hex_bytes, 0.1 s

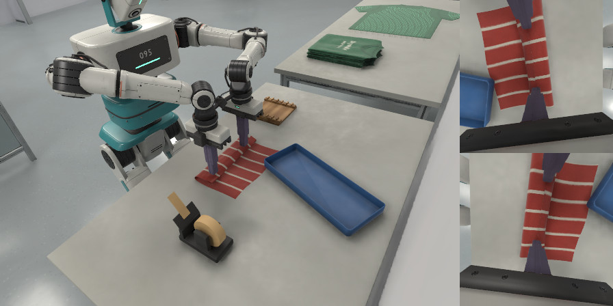R -101 632 700, 0 100 0, 80 0 -59, 0. L -1 632 832, 0 100 0, -80 0 59, 0. Base. Camera 659, -5 63 77, 100 8 0

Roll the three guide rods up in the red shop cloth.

7F47EA7F3800800800FFF80C816800800800800FFF800800800
